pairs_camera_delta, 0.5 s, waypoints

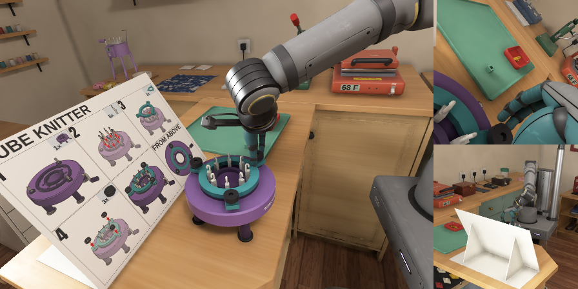R 86 22 538, 10 85 52, 27 -52 81, 36, tips 13 15 105, 18 64 105, 4 64 106. Base. Camera 425, -11 -85 -52

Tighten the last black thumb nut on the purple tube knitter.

position x=+1 y=+2 z=-3 rotation rx=-7.1 ry=-57.7 rz=-35.8 grip=+1 thumb thumb_x=+0 thumb_y=+1 thumb_z=+0 index index_x=+0 index_y=+0 index_z=+0 middle middle_x=+0 middle_y=-1 middle_z=+0 | base forward=+0 left=+0 turn_left=+0.0
